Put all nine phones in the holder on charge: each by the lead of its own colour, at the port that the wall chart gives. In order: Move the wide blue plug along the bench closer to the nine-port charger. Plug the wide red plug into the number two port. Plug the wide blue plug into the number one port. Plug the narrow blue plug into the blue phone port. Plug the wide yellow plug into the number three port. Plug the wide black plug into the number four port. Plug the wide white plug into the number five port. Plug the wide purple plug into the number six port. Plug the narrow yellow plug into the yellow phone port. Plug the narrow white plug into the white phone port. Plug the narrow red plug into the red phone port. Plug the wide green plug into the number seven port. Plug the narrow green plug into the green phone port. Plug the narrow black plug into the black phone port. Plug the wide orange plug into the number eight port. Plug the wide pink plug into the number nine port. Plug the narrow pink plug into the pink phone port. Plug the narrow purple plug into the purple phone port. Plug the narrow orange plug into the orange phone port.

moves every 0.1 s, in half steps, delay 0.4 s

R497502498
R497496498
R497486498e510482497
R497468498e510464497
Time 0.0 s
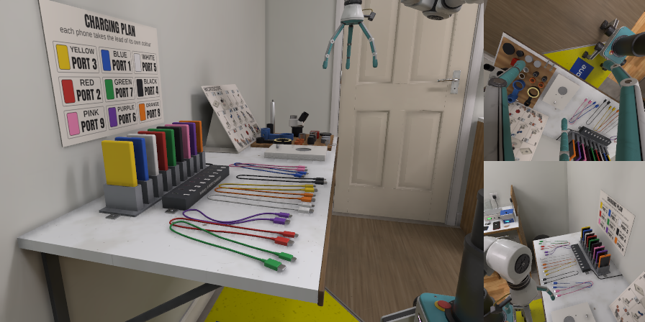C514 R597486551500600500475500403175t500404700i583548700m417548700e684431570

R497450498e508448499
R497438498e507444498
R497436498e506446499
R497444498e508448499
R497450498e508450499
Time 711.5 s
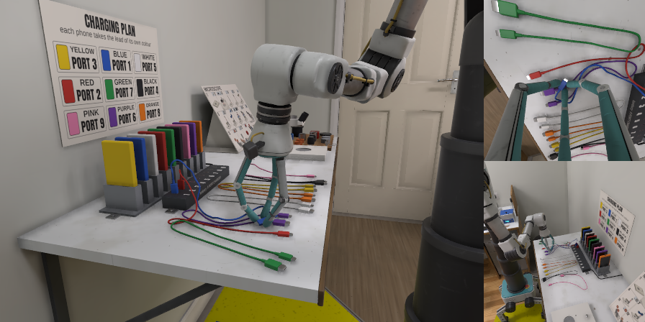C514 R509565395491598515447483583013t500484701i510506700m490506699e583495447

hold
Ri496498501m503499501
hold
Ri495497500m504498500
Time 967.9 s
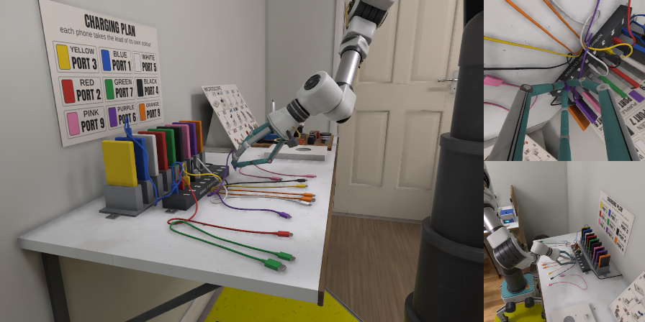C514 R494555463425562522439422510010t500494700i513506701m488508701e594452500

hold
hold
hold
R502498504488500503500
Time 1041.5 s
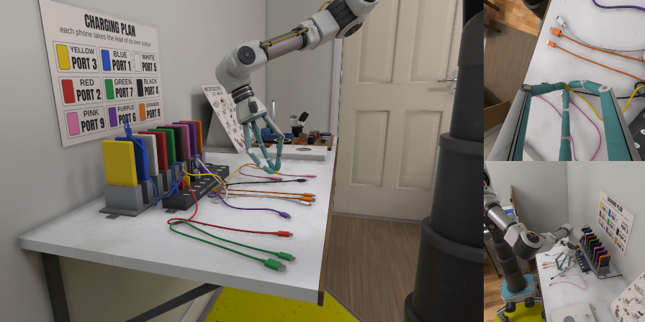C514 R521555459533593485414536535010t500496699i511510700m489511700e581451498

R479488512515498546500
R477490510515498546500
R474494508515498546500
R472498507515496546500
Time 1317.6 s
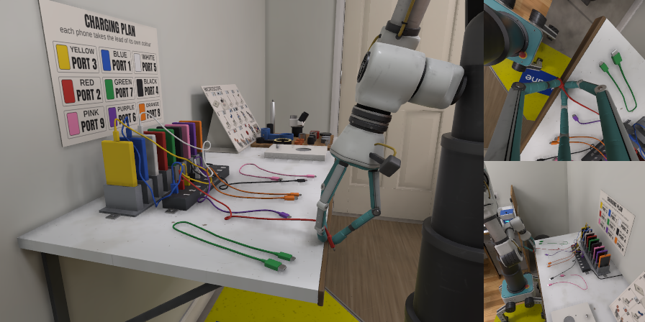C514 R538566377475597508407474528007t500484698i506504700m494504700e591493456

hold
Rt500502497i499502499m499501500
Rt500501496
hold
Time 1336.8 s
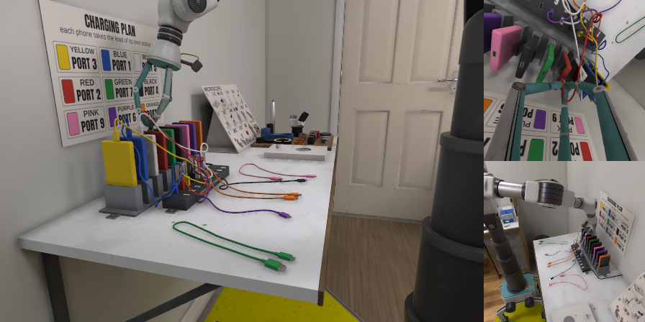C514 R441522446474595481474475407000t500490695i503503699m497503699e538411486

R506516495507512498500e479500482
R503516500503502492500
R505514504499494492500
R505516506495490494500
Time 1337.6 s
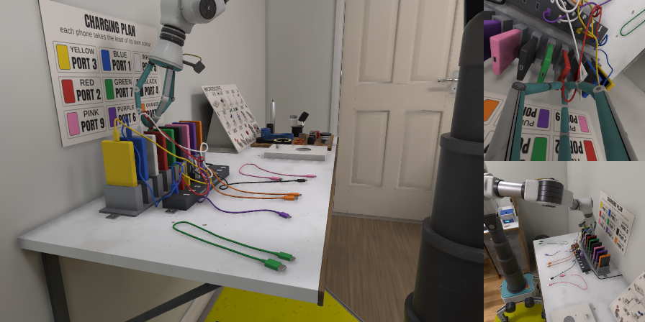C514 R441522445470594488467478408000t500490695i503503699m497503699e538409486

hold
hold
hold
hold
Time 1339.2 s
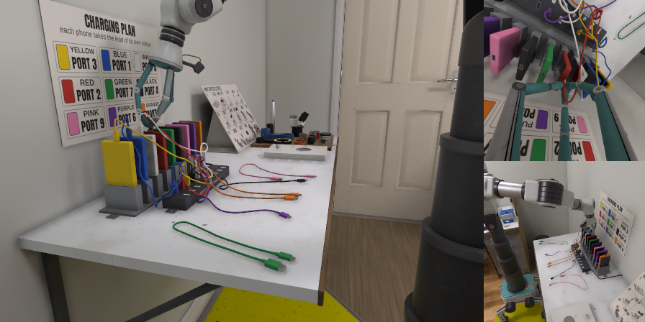C514 R441523446470594485469476408000t500491694i503503699m497503700e539410487

hold
hold
hold
hold
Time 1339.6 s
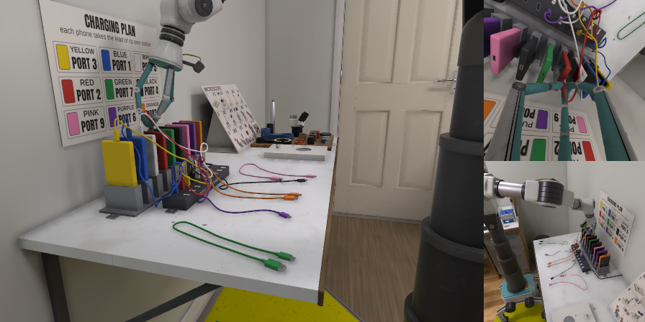C514 R441522446471594485469476408000t500490695i503503699m497503699e539409487

hold
R503500502498500499500
R502500504
R499500504497500498500
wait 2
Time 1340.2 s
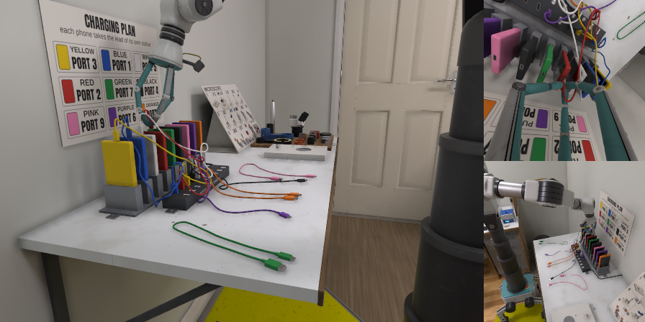C514 R441522446471594485469475408000t500490695i503503699m497503699e539409487

hold
hold
R504502501
R504504501
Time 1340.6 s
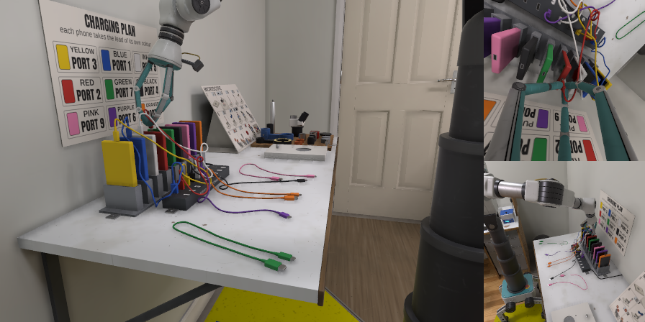C514 R441522446472594483469475408000t500490695i503503699m497503699e539409487

hold
R504504501
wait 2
R503504502
hold
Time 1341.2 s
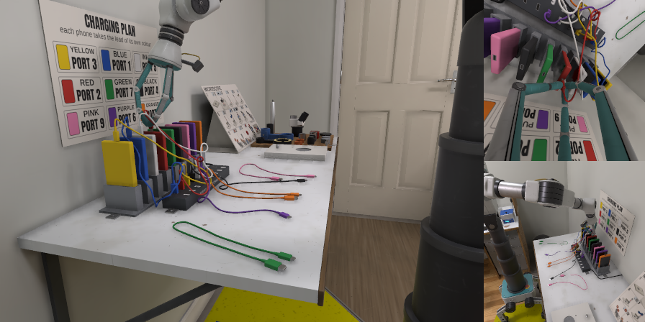C514 R441522446472594483469475408000t500490695i503503699m497503699e539410487

R503506502
hold
R504508501
R504510501
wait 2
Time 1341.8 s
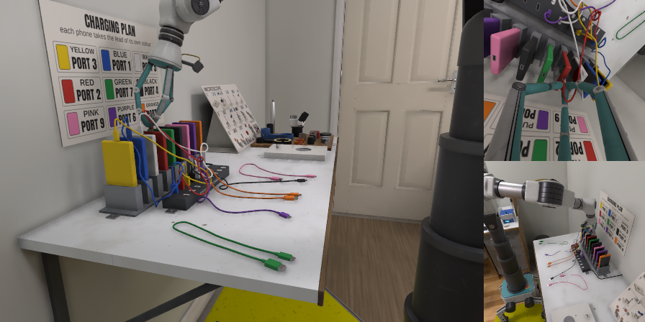C514 R441523446472594483469474408000t500491695i503503699m497503699e539410487

R506506502t500527489i457474470m544474470
Rt500530487i454472467m546472466
R506504502
R504502501i454472466m547472466
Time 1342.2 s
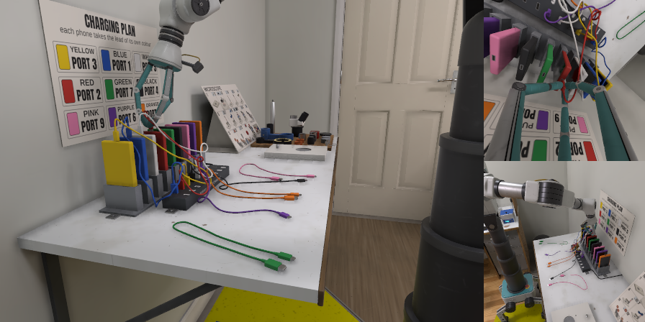C514 R441523446471594483469474408000t500491695i503503699m497503699e539410487

R504500501
R504498501
hold
hold
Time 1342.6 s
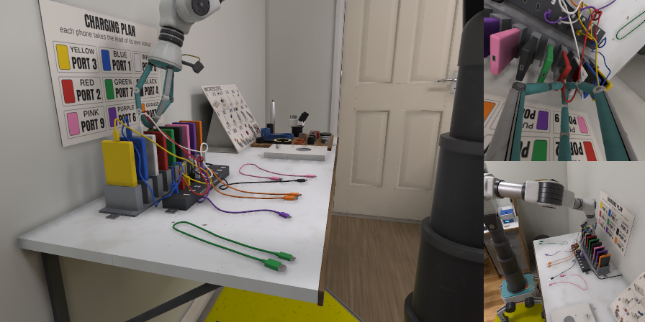C514 R441523446472594483469475408000t500491694i503503699m497503699e539410487

hold
hold
hold
R503502502
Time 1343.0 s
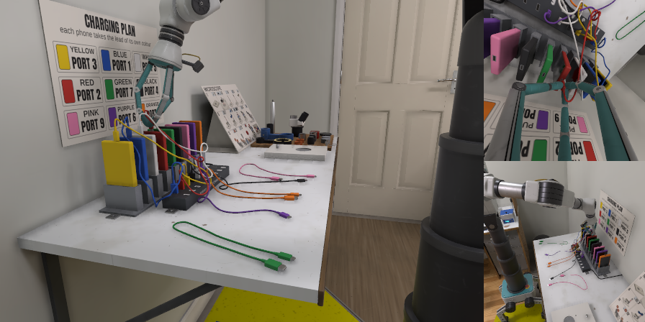C514 R441522446472594483469475408000t500491694i503503699m497503699e539410487

R503504502
R503506502
hold
R504508501
hold
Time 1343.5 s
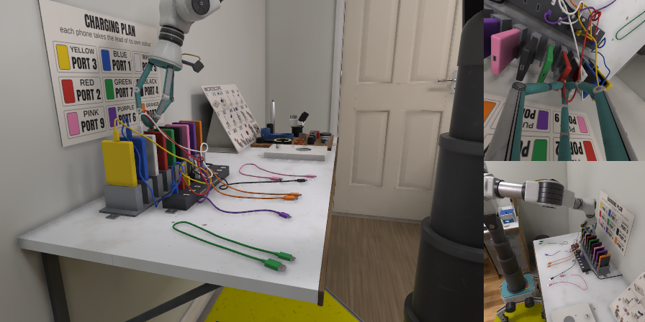C514 R441522446472594483469475408000t500491694i503503699m497503699e539410487

hold
R504508501
hold
hold
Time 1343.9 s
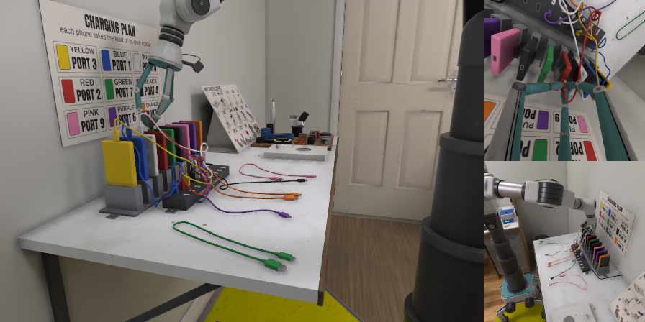C514 R441523446471594483469474408000t500491694i503503699m497503699e539410487

R503510502500494497500
R502512504499490494500
R502514504498488493500
R502516504496490495500e485510484
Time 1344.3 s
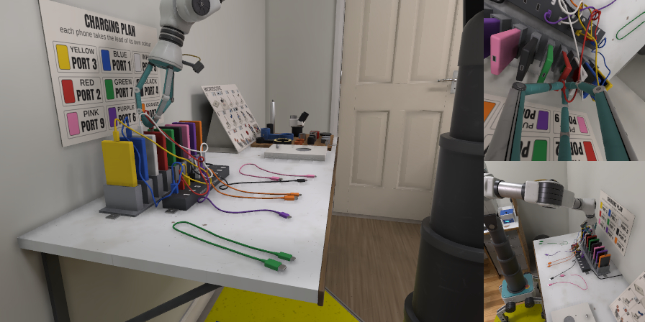C514 R441523446472594483469475408000t500491694i503503699m497503699e539410487

R505516504497498500500
R506516502498508506500
R508516499503516510500
R510516497507518508500
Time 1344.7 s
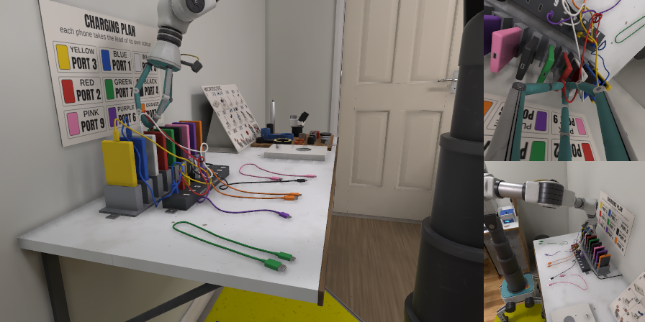C514 R441523446475595480474474407000t500492694i503504699m497504699e538411486

R508516496508516503500
R504514498505512496500
R502514501502504494500
R502514504498494493500
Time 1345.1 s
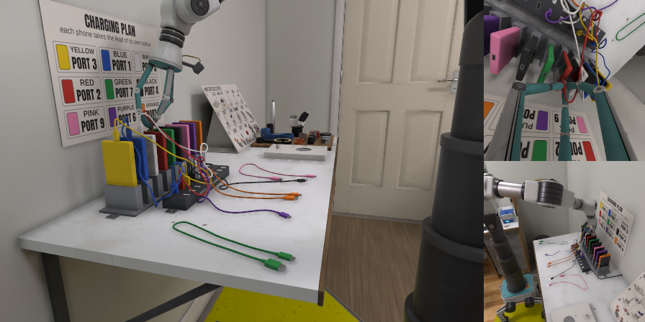C514 R441523446470594484469474409000t500492693i503504699m497504699e539410487

R504514505495490496500
R504514505496490499500
hold
hold
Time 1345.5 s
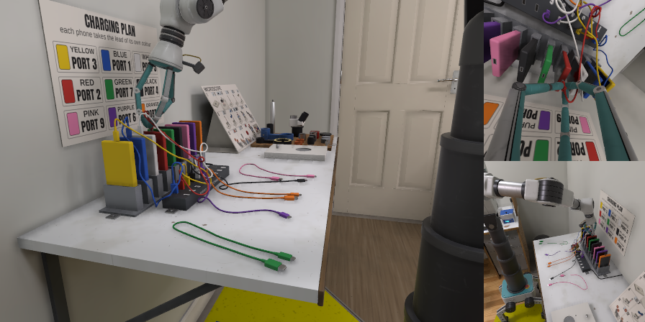C514 R441523446471595486466476409000t500492693i503504699m497504699e538409486

hold
R506518502
R505520504
R505522504
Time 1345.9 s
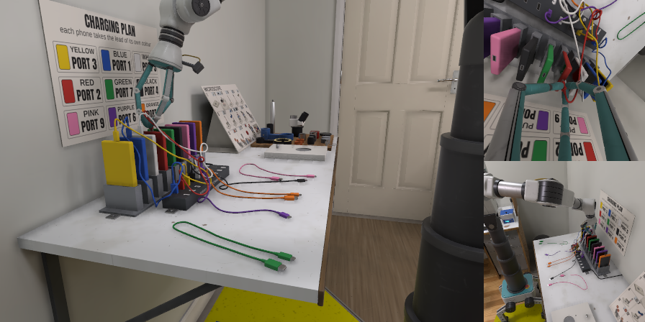C514 R441523446471594484469475408000t500492693i503504699m497504699e538410486

R505522504
hold
hold
R506518502
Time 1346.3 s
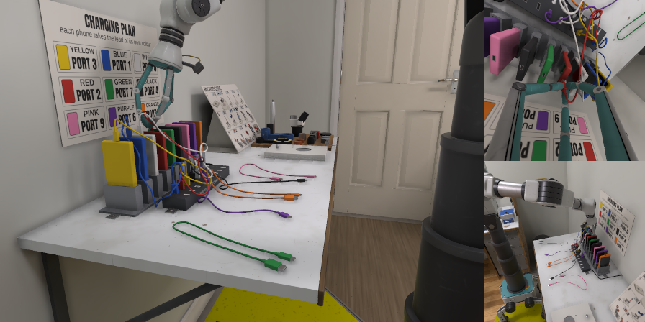C514 R441523446471594484469475408000t500493693i503504699m497504700e538410486

R506514502
R506510502
R505508504
R504504501
R504502501
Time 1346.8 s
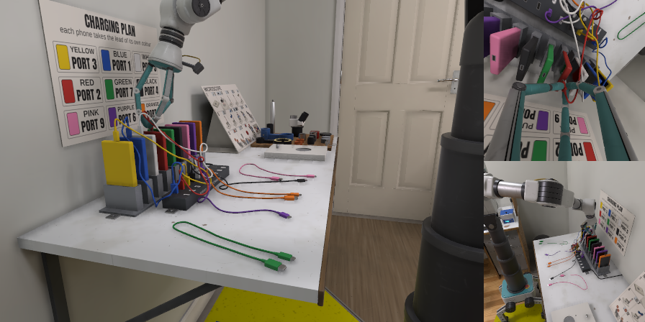C514 R441523446471594484469475408000t500493693i503504699m497504700e538410486

R504498501e489496492
R504496501
R504494501
R503492500
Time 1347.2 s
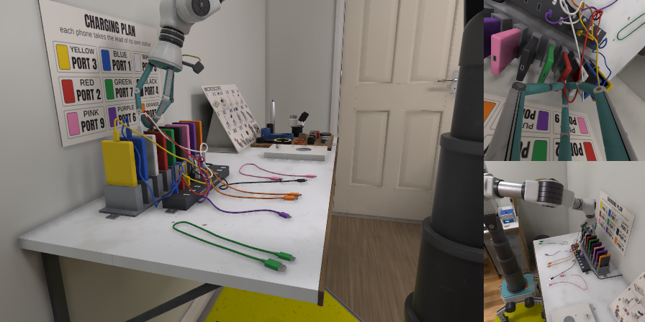C514 R441523446472594484469475408000t500493693i503504699m497504700e539410487

hold
hold
hold
hold
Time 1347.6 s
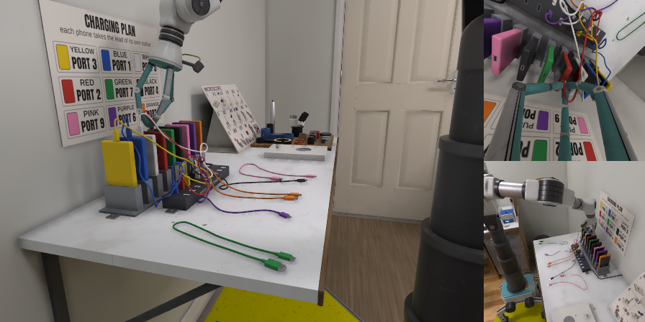C514 R441522446472595484469475408000t500492694i503504699m497504700e539408487

hold
hold
R504502505497486498500
R502502507494476498500
R502502507494476498500
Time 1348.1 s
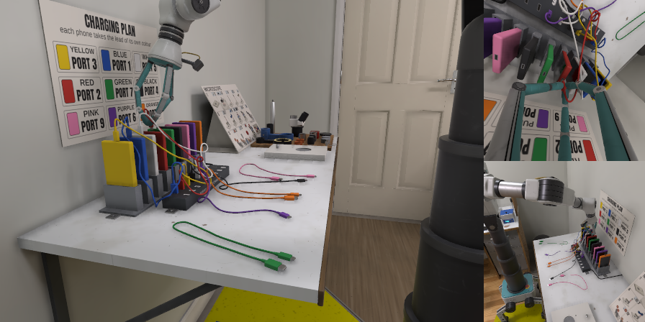C514 R441522446472595484469475408000t500492694i503504699m497504700e539408487

hold
hold
hold
hold
R503502500
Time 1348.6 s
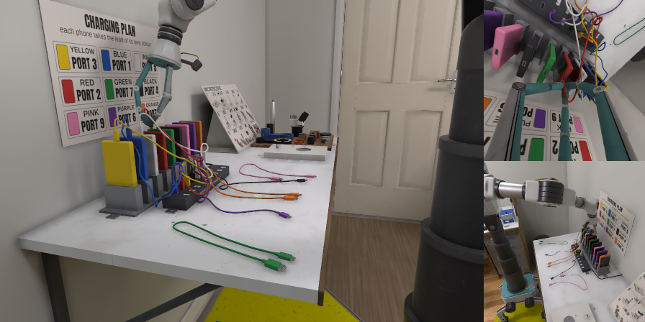C514 R441522447475594478480473406000t500492694i503504699m497504700e539410487

R503504500
hold
R504504498
hold
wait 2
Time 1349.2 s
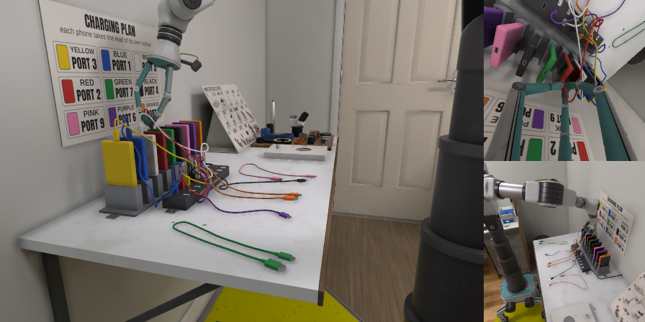C514 R441522446475594478480473406000t500492694i503504699m497504700e539410487

R503502502
R503504502
R503506502
R504506501
R504508501
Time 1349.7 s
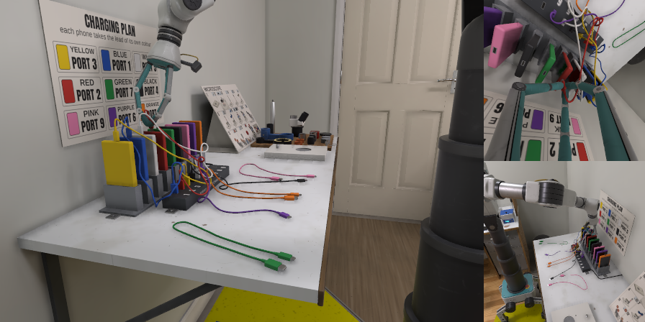C514 R441522446475594478480473406000t500492694i503504699m497504700e539410487

hold
hold
R502510501500494497500
R500512503498488496500
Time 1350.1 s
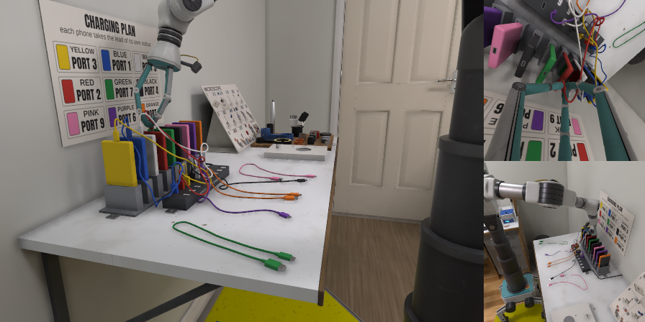C514 R441523446475594478480473406000t500492694i503504699m497504700e538411486

R499514504496486492500
R502516504495488494500
R505516504496498499500
R509516502500510507500e506498505
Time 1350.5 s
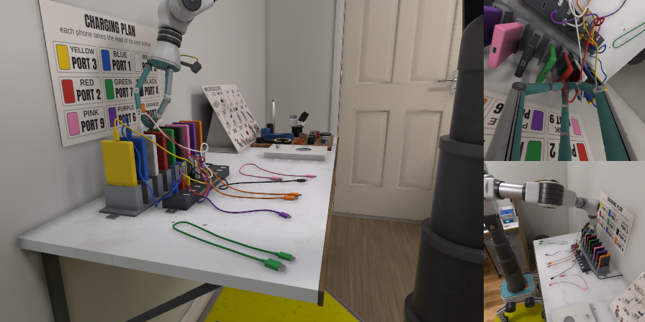C514 R441523446476594477483473405000t500492693i503504699m497504700e538411486

R512516501504520511500e508488509
R512516497507522510500e500484503
R508516496506520505500
R505514496504514498500
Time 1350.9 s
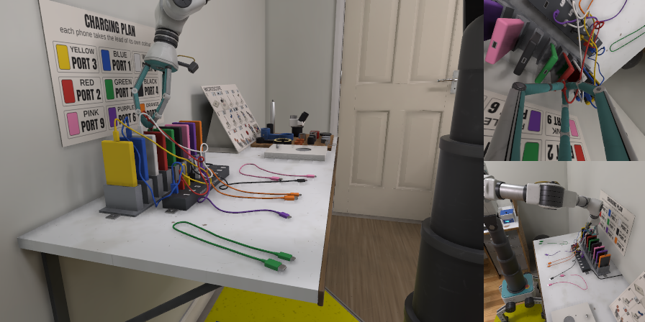C514 R441523446476594475484471406000t500493693i503504699m497504700e538413486

R502516501502504494500
R500514503498492493500
R502516504496488495500
R505516504495488496500
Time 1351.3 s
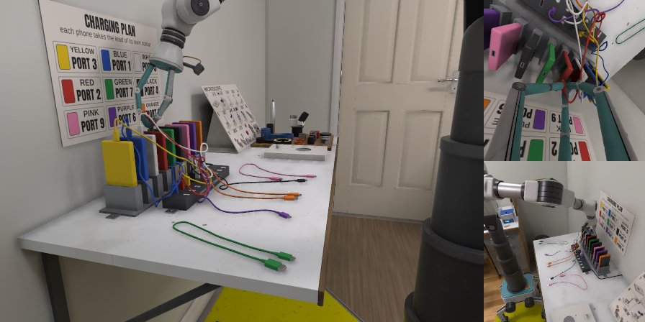C514 R441523446471594481475473407000t500493693i503504699m497504700e539409487

hold
hold
hold
hold
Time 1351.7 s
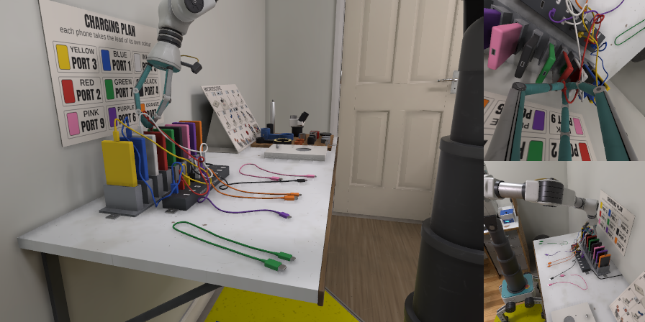C514 R441523446474594478479473406000t500493693i503504699m497504700e538410486

R508518503
R508522506
R508524506
R509526504
R508528503
hold
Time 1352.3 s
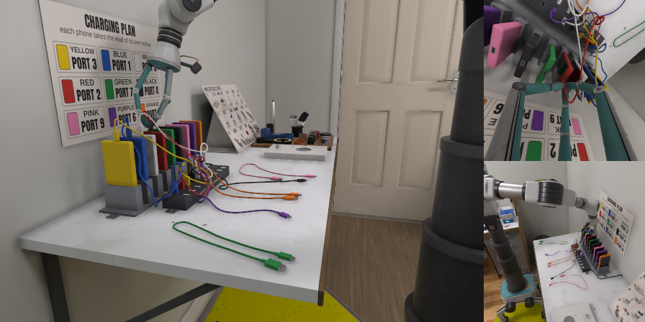C514 R441523446475594478480472406000t500493693i503504699m497504700e538411486

hold
R508522503
R508518503
R506514502
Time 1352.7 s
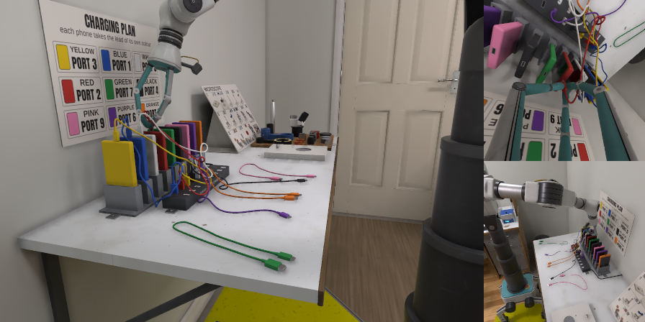C514 R441523446474594478480472406000t500494692i503505699m497505700e538411486

R506510502
R504506501
R504502501m547470465e493496492
R504500501
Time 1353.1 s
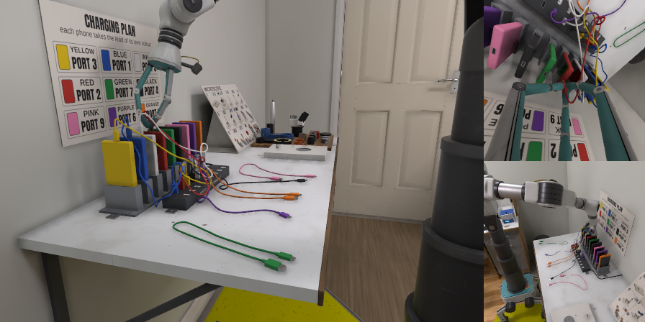C514 R441523446475594478480472406000t500493693i503505699m497505700e538411486

R506496499
R506494499
R504492498
R504490498
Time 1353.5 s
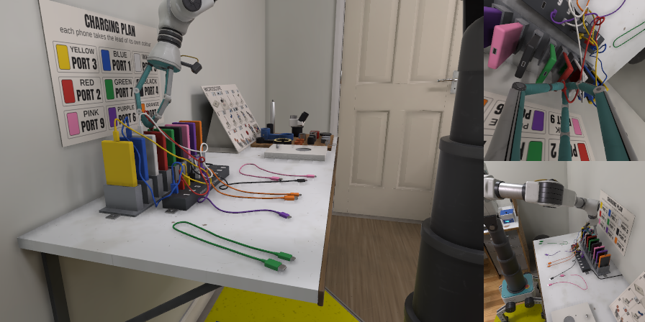C514 R441523447475594478480472406000t500492693i503504699m497504700e538410486

R502490497
R501488496
R500488493
R500488490
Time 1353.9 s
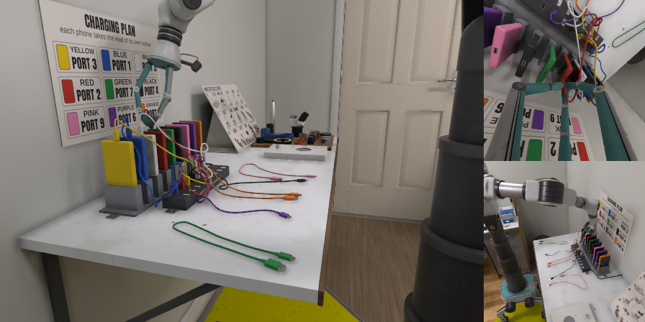C514 R441522446475594477480472406000t500492694i503504699m497504700e538409486

R500490490
hold
hold
hold
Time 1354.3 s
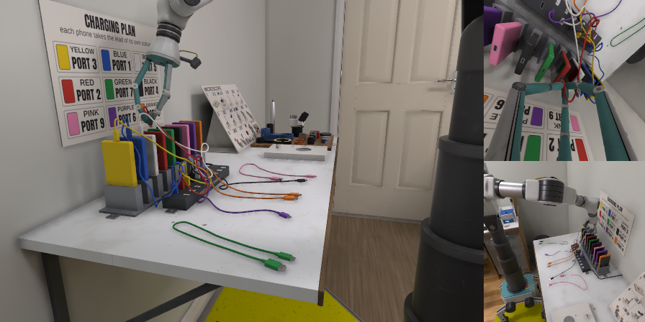C514 R441519445475594478480472406000t500492694i503504699m497504700e538408486

R505504504498500503500
R507508508498502506500
R509510512497504508500
R508510513497504508500
R506510512
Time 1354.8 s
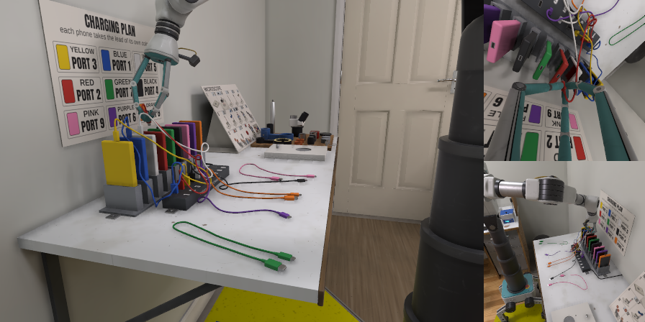C514 R440519444475594478480472406000t500492694i503504699m497504700e538407486

R507512508499502504500
R505510504
R504510501
R503508502
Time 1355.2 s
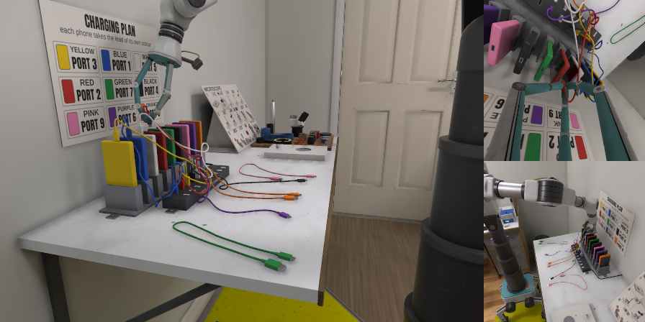C514 R441520446471593476479470407000t500492694i503504699m497504700e541409488

R504508501
hold
hold
R503502500
